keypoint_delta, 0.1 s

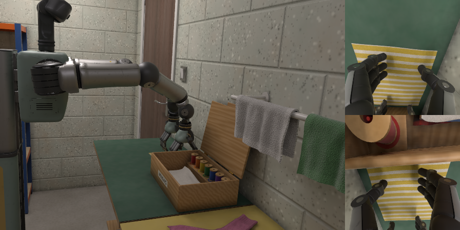R 82 490 1375, 1 100 0, -94 1 -33, 69, tips 0 -44 145, 23 42 147, 0 42 147, -23 43 147. L 31 489 1535, 2 100 0, 94 -2 34, 69, tips 0 44 145, 23 -43 146, 0 -43 147, -23 -43 146. Base. Camera 527, 1 20 98, 100 -6 0

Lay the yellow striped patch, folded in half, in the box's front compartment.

R500508500506500501497500498t500500500i500500500m500500500r500500500 L501508499504500502496500499t500501500i500500500m500500500r500500500 B500500500
